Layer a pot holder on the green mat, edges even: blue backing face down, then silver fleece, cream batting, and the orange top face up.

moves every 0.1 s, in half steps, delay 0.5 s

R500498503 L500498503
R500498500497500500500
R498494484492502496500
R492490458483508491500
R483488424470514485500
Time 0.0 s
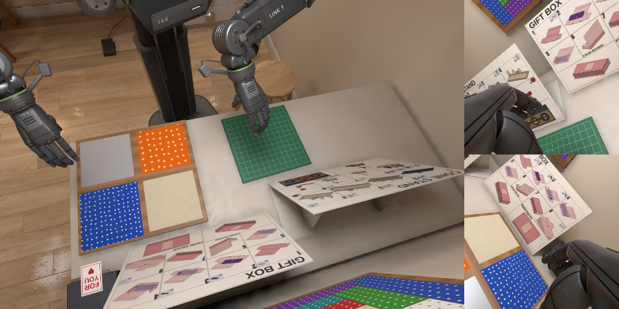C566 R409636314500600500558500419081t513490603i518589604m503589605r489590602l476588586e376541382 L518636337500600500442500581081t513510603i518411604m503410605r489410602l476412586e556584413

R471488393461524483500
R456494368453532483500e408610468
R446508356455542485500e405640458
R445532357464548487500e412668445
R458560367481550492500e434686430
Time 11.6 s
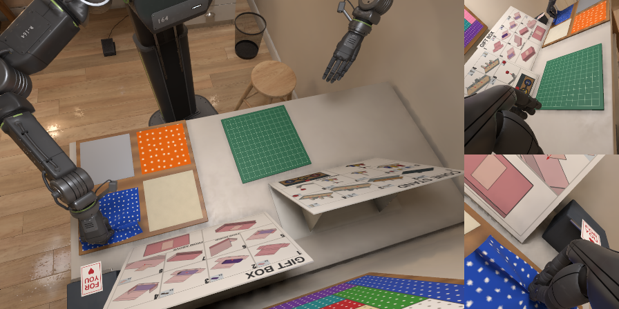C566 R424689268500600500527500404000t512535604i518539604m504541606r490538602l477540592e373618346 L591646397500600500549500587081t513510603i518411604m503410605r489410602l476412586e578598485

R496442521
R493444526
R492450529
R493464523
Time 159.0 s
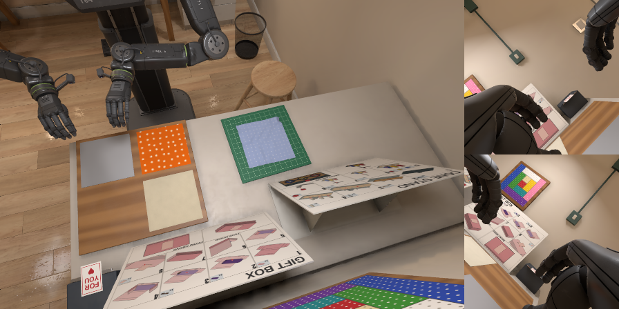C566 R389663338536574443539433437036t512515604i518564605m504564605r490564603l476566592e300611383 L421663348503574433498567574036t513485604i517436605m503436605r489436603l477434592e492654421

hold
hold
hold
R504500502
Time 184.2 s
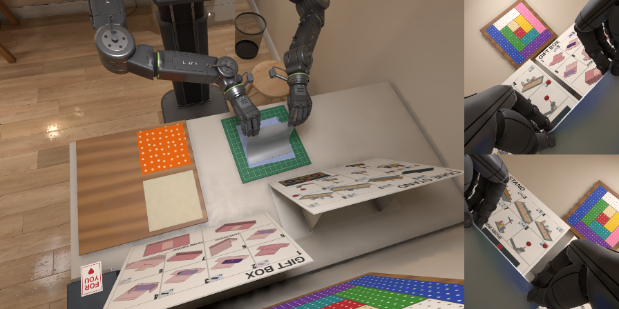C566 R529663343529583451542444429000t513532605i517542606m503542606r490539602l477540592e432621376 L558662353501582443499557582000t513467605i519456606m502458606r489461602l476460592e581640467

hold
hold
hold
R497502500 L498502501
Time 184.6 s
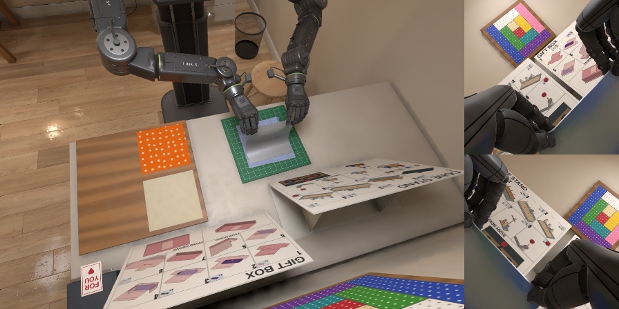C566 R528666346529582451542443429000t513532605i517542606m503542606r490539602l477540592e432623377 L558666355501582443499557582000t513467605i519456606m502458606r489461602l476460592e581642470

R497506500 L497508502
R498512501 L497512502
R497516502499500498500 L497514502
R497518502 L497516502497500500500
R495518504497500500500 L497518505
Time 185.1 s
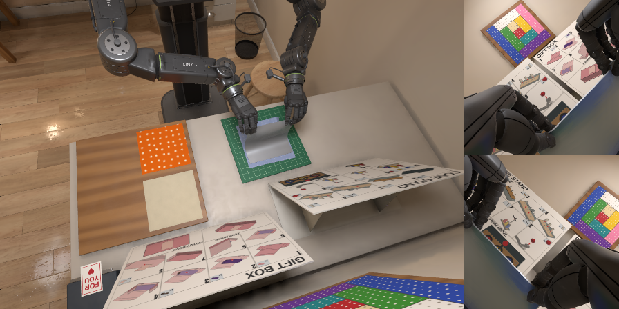C566 R528667347530582451542442430000t513532605i517542606m503542606r490539602l477540592e432624377 L557667356501582442499558582000t513467605i520456606m502458606r489461602l476460592e580644472

R495518504497500500500 L496520508
R493520508 L497522510497500500500
R493520511 L496522511
R492522516498500497500 L494522515497500500500
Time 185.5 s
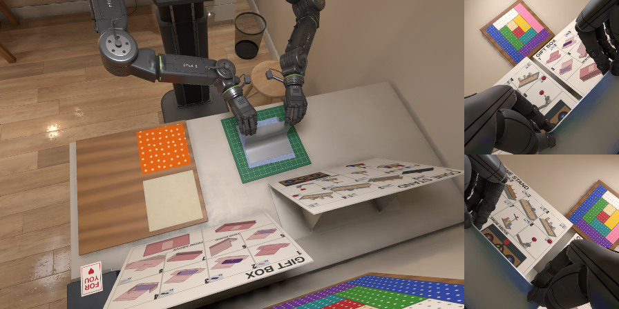C566 R528669347530582451542442430000t513532605i517542606m503542606r490539602l477540592e432625377 L557669356501582442499558582000t513467605i519456606m502458606r489461602l476460592e579645472

R491522520 L492522519
R492520525e501512507 L492520525497500500500
R492518525497500500500 L492518525
R493516523 L492516522
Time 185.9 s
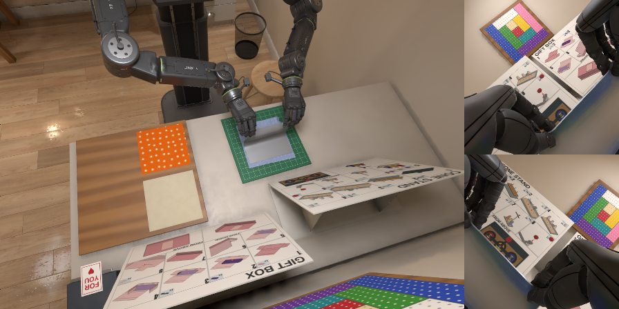C566 R528672347530581450542441430000t513532605i517542606m503542606r490539602l477540592e432627378 L557672357501581441499559581000t513467605i520456606m502458606r489461602l476460592e578647473

L494510515
R495506509
L497500505
hold
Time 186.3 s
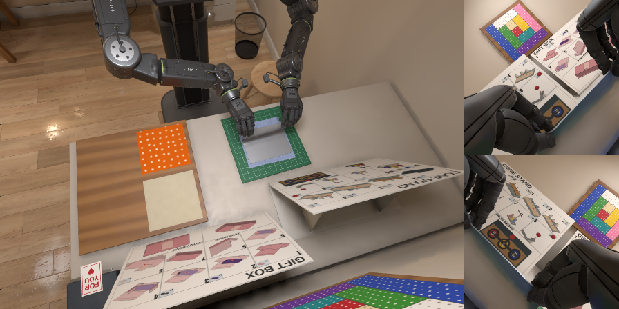C566 R527676350531580449541440431000t513532605i517542606m503542606r490539602l477540592e432630379 L556675359501580440499560580000t513467605i520456606m502458606r489461602l476460592e576650476

hold
hold
R499488496 L501488494
R501478489 L501478489
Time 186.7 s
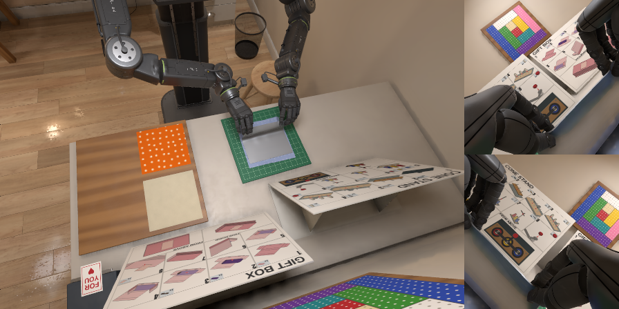C566 R526678353531580448541440432000t513532605i517542606m503542606r490539602l477540592e432631380 L556678362501580440499560580000t513467605i519456606m502458606r489461602l476460592e574651479

R502466480503500500500 L503468482502500499500
R503462478 L505462478504500499500
R504458473504500502500 L506458475e530466463
R505456471504500502500e502466486 L508454471504500499500
R506456469 L508454468
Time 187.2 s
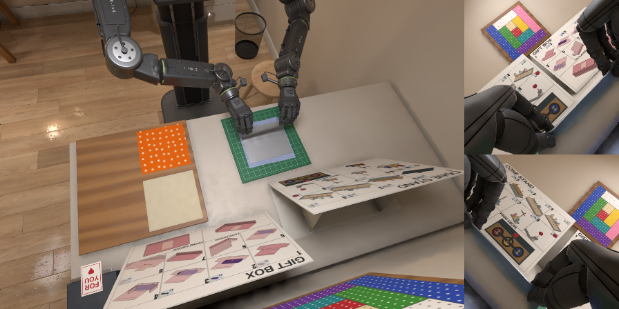C566 R526678353531580448541440432000t513532605i517542606m503542606r490539602l477540592e432631380 L556677362501580440499560580000t513467605i520456606m502458606r489461602l476460592e574651479

R507456467504500502500 L508452465504500499500
R507456467 L507454464
R507456464504500502500 L508456463506500501500
R508456463 L510458461
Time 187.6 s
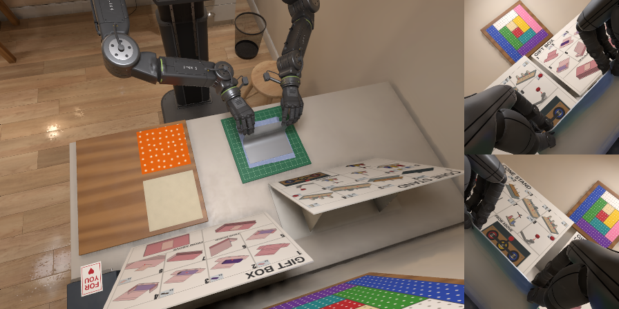C566 R527673349530581449541441431000t513532605i517542606m503542606r490539602l477540592e432628378 L557672359501581441499559581000t513467605i520456606m502458606r489461602l476460592e577647475

R510456461 L509458460
R510458461501500502500e511466494 L509460460503500500500
R509460460502498503500 L509460460
R509460460 L509462460503500500500
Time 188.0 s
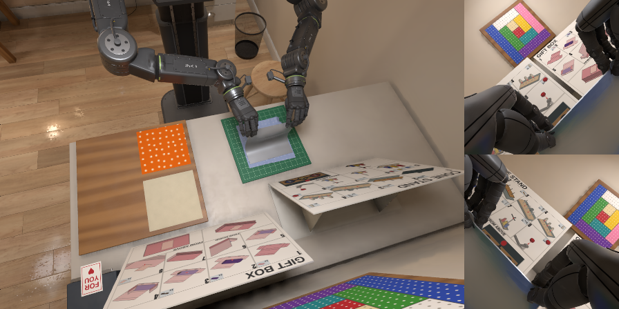C566 R528666344529582451542443429000t513532605i517542606m503542606r490539602l477540592e432623376 L558666353501582443499557582000t513467605i520456606m502458606r489461602l476460592e581642469

R509462460504500502500 L510466461504500499500
R508468463 L510470464
R507474467 L508474468
R506482472 L506480472
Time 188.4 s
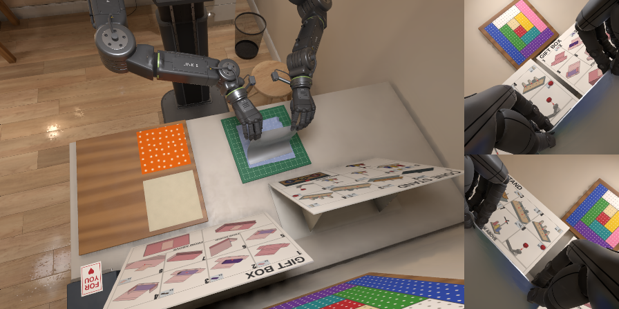C566 R530660338528583452542444429000t513532605i517542606m503542606r490539602l477540592e433619376 L560660347501583444499556583000t513467605i519456606m502458606r489461602l476460592e582639462

R503486478 L504486476
R502490480 L503490482500500500500
R502494486500500500500 L502494486
R500496490 L501494492
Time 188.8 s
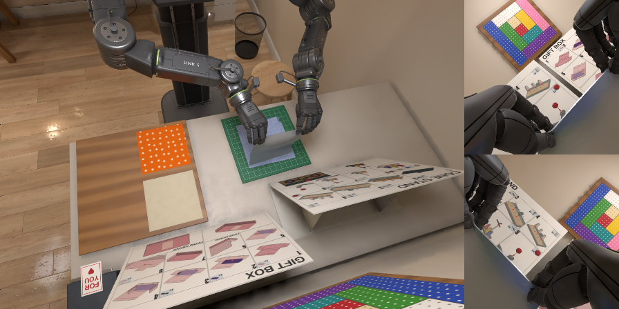C566 R532655331527584454543446428000t513532605i517542606m503542606r490539602l477540592e435614375 L562655340501584446499554584000t513467605i519456606m502458606r489461602l476460592e582636455

L499496496
hold
hold
hold
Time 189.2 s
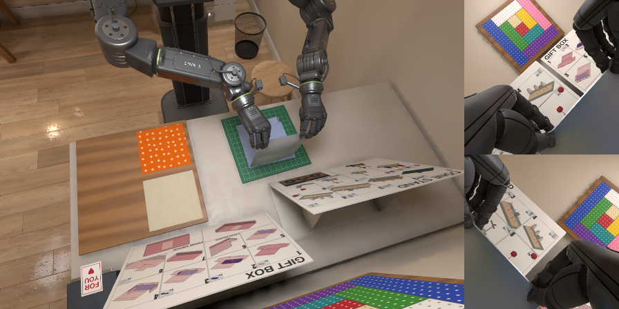C566 R533652327527585454543447427000t513532605i517542606m503542606r490539602l477540592e437613375 L563652336501585447499553585000t513467605i519456606m502458606r489461602l476460592e581634451

hold
hold
R497500502 L498500501
R498504504 L500502503
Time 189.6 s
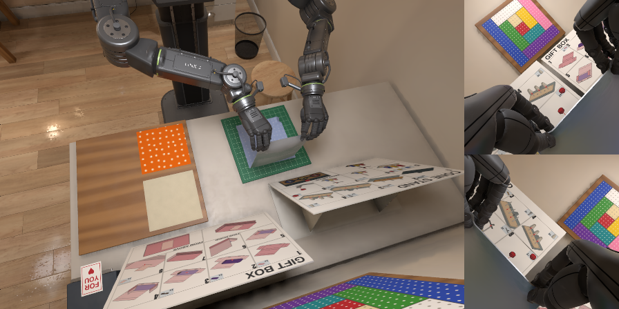C566 R534652326527585454544447427000t513532605i517542606m503542606r490539602l477540592e437613375 L563652334501585447499553585000t513467605i519456606m502458606r489461602l476460592e581634450

R498506504 L500504503
R498508501 L498504504
R498508501 L498506504
R497508502 L498506504
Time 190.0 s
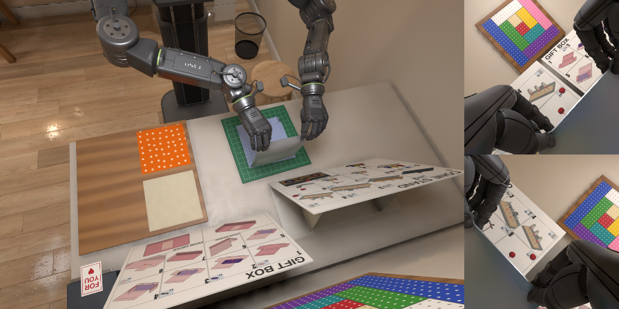C566 R534652326527585454544447427000t513532605i517542606m503542606r490539602l477540592e437613375 L563652334501585447499553585000t513467605i519456606m502458606r489461602l476460592e581634450

R497508505 L498508504
R496508508 L498506507
R496508511 L496508511
R494508515e498500501 L494508515
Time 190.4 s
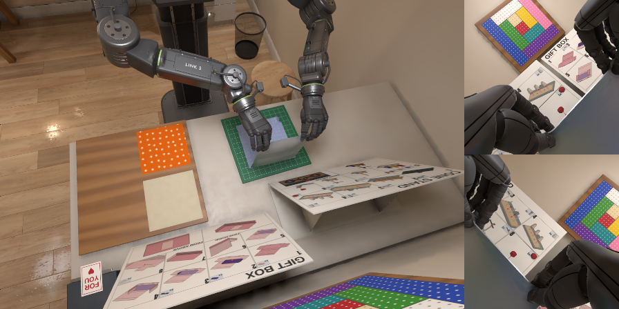C566 R534653326527585454543447427000t513532605i517542606m503542606r490539602l477540592e437614376 L563653335501585447499553585000t513467605i519456606m502458606r489461602l476460592e581634450

R492508519 L493510521
R489510522499500498500 L492512525
R489514524 L490512526497500500500
R488516527498500497500 L491516527
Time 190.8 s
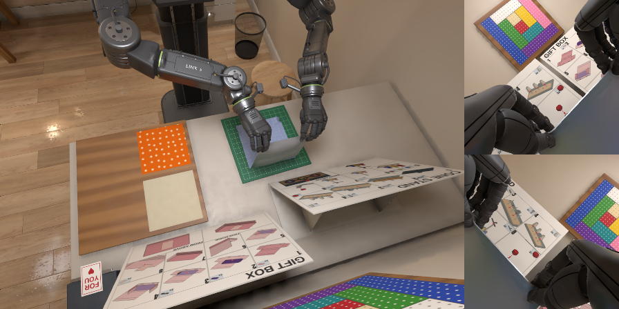C566 R534655326527585454544447427000t513532605i517542606m503542606r490539602l477540592e438615376 L563654335501585447499553585000t513467605i519456606m502458606r489461602l476460592e581635451

R487518528 L491516527496500498500
R488520530496500498500 L491518527496500498500
R488520527 L490520529497500500500
R488520527 L490520529497500500500
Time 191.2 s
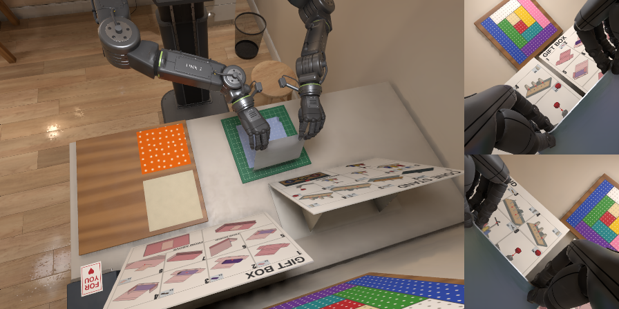C566 R533656329527585454543447427000t513532605i517542606m503542606r490539602l477540592e437615376 L563656337501585447499553584000t513467605i520456606m502458606r489461602l476460592e581635453

R488520527497500500500 L490520529
R490520526 L488520527497500500500
R490518526499500498500e497510502 L490520526
R490518523499500498500 L490520523497500500500
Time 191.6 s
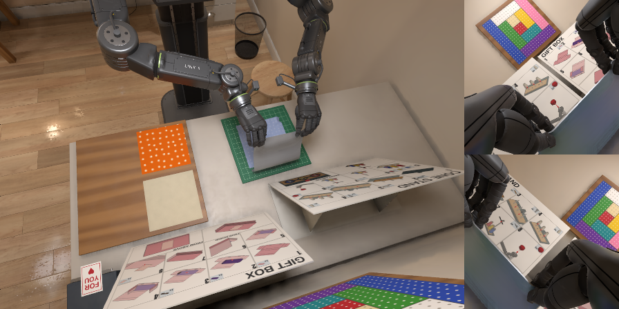C566 R532659333528584453543445428000t513532605i517542606m503542606r490539602l477540592e435618376 L562658341501584445499555584000t513467605i520456606m502458606r489461602l476460592e581638457

R491516520 L492518522
R492516519499500498500 L492518519
R492514516 L492516519498500501500
R493512513499500498500 L494514518
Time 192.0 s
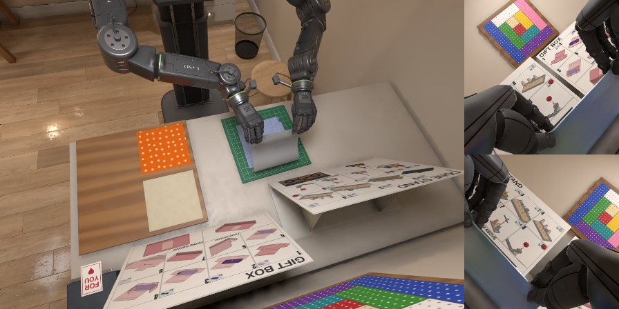C566 R531662337529583452543444429000t513532605i517542606m503542606r490539602l477540592e434620376 L561662345501583444499556583000t513467605i520456606m502458606r489461602l476460592e581640461

R493510511
hold
hold
hold
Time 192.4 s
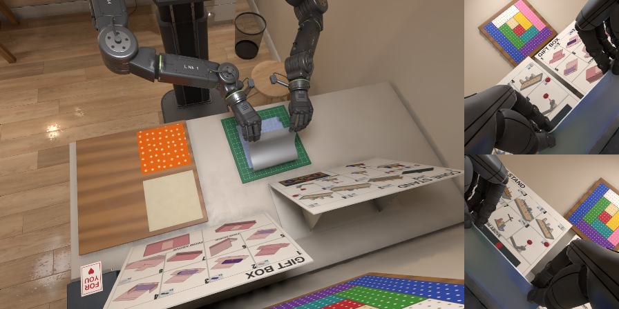C566 R530665340529582451542443429000t513532605i517542606m503542606r490539602l477540592e433622377 L559665349501582443499557582000t513467605i520456606m502458606r489461602l476460592e580642465

hold
R496502508 L496502508499500498500
R494506515497500500500 L494506515
R493510523 L493512521
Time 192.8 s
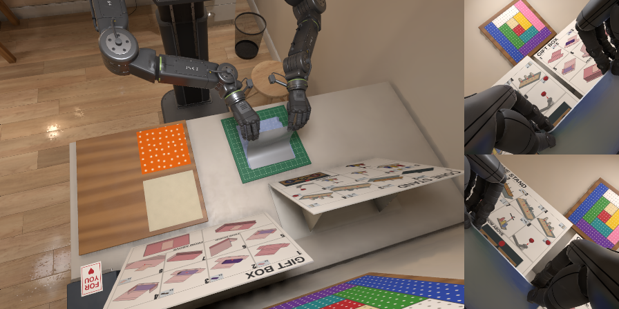C566 R529667341530582451542443429000t513532605i517542606m503542606r490539602l477540592e433624377 L559667351501582442498558582000t513467605i520456606m502458606r489461602l476460592e579644467

R491514527 L492516525
R490518529 L490518526497500500500
R490520529499500498500 L490520529
R490522529e498512504 L490522529497500500500
R490522529498500497500 L489522532
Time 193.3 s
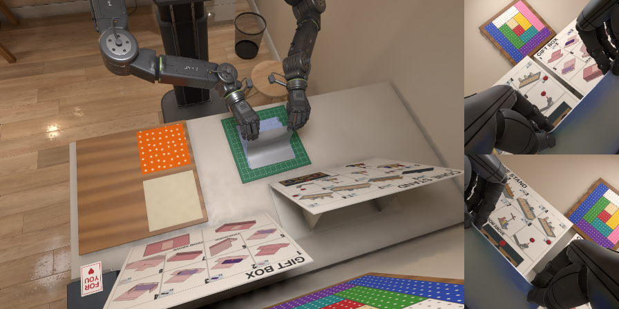C566 R529668342530582451542443430000t513532605i517542606m503542606r490539602l477540592e433624377 L559667351501582442499558582000t513467605i520456606m502458606r489461602l476460592e579644468

R490522529 L488522530497500500500
R488522530 L489524532497500500500e491514527
R490522529497500500500 L490524529497500500500
R490524526 L490526529
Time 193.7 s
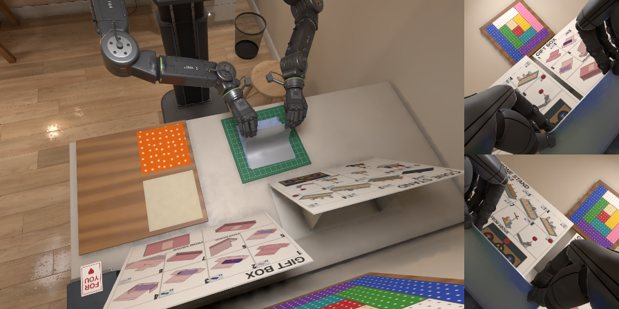C566 R528670346530581450542442430000t513532605i517542606m503542606r490539602l477540592e432627378 L558670355501581442499558581000t513467605i520456606m502458606r489461602l476460592e578646471

R493524526 L493524526
R493526523 L492526525
R493526523e496532514 L493526523
R492526522503500500500 L493524521503500500500
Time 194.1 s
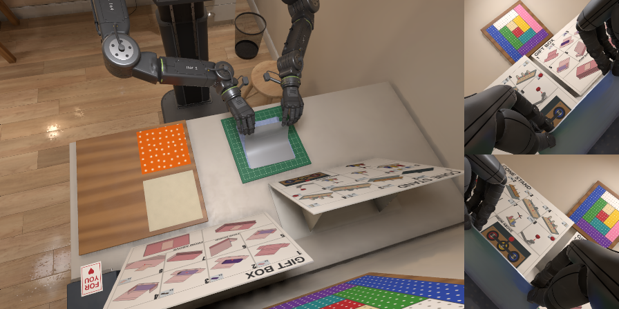C566 R527674351531580449541441431000t513532605i517542606m503542606r490539602l477540592e432629379 L556674360501580440499560580000t513467605i519456606m502458606r489461602l476460592e576649476

R492526522e491536517 L492524519
R492522519504500502500e491532517 L492522519504500499500
R494522518 L492522516
R494520515504500502500e492530516 L494520515504500499500
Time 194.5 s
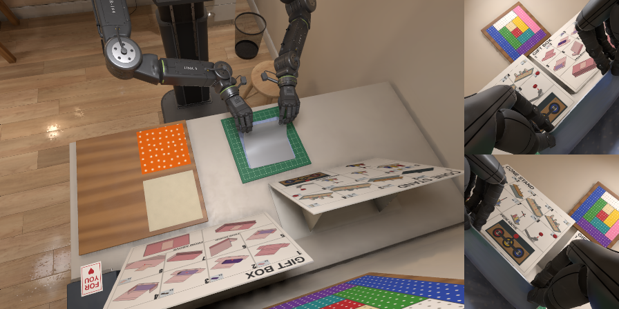C566 R526678355531580448541440431000t513532605i517542606m503542606r490539602l477540592e432632380 L555678364501580440499560580000t513467605i520456606m502458606r489461602l476460592e575651480

R494518512 L494520515
R496516511504500502500 L494518512504500499500
R495514509 L494514512503500500500
R496512508 L495512509503500500500
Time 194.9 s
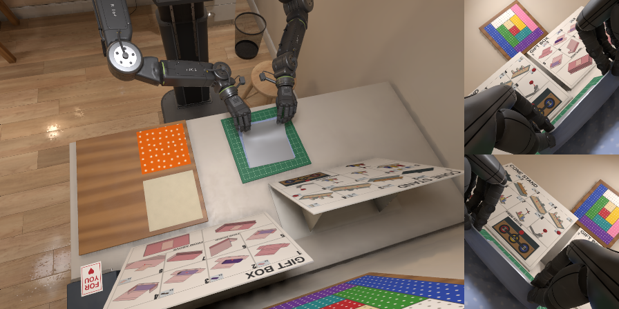C566 R525682358530581449541441431000t513532605i517542606m503542606r490539602l477540592e431637382 L554682367501581441499559581000t513467605i519456606m502458606r489461602l476460592e573652483

R495508507 L495506507503500500500
hold
hold
R498500501
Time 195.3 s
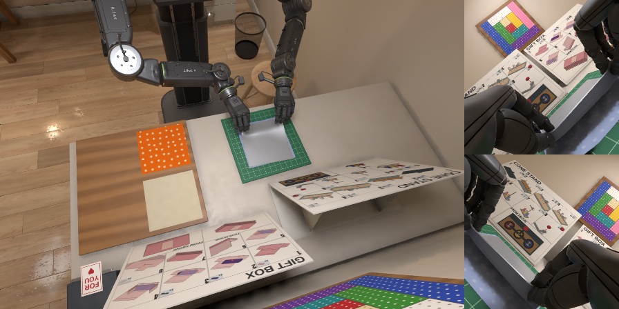C566 R525686360529582451542443429000t513532605i517542606m503542606r490539602l477540592e430641384 L554686369501582442499558582000t513467605i519456606m502458606r489461602l476460592e572653485

hold
hold
hold
R496498501
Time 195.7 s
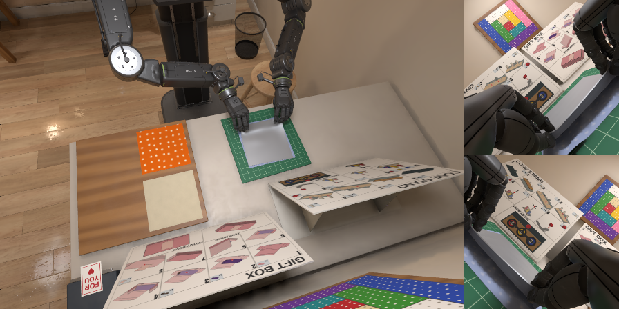C566 R524687361529583452542444429000t513532605i517542606m503542606r490539602l477540592e430642385 L553687370501583444499556583000t513467605i519456606m502458606r489461602l476460592e572653485

L497498502
R494498499 L495498504
hold
R496498498 L494498505
R496496498
L494498505
R494498499
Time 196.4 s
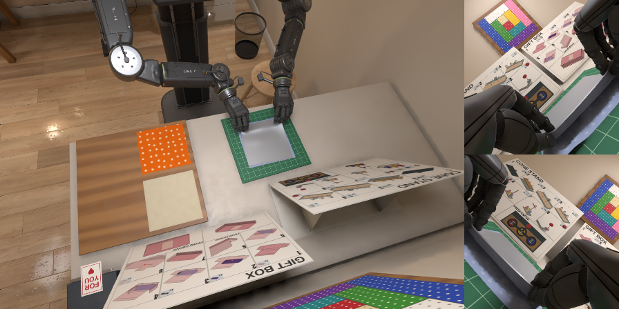C566 R524687361529583452542444429000t513532605i517542606m503542606r490539602l477540592e429642385 L553687370501583444499556583000t513467605i519456606m502458606r489461602l476460592e572653485

hold
hold
hold
R498496501 L498496501
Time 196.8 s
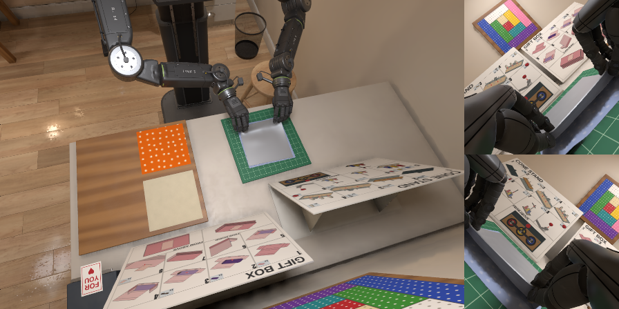C566 R524687360529583452542444429000t513532605i517542606m503542606r490539602l477540592e429642385 L553687370501583444499556583000t513467605i519456606m502458606r489461602l476460592e572653485

R498494501t500511496i500495498m500499498r499504501l499504501 L498494501t500490496i498505498m501501498r500496500l499496500
R498492501t500500498i501506500m500507499r499510501l498510501 L498492501t500501499i499495500m501492500r499488500l499490501
R497490502t499492499i500513501m500513500r500513500l499514500 L500490503t499509500i499488500m501487500r500486501l500484500
R497490505t499489500i500513500m500513500r500515501l500513499 L498490504t499511500i499486500m501488500r500486500l501486500
R496492508i500509499m500508500r501508499 L498492507i499491499l501492499
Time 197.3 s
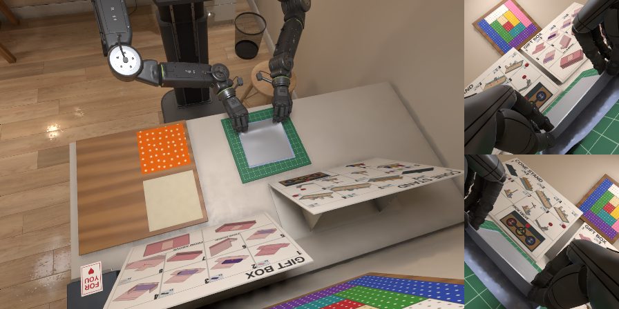C566 R523687360529583452542444429000t513532605i517542606m503542606r490539602l477540592e429642385 L552687371501583444499556583000t513467605i519456606m502458606r489461602l476460592e572653486

R495494509t500496500i500503499r500505499l501505500 L496494511i499497499l501496500
R495494509e495508504 L494496512i500501500
R494496512r500501500 L493498513i500501500l500499500
R496496514e492518512 L494498515
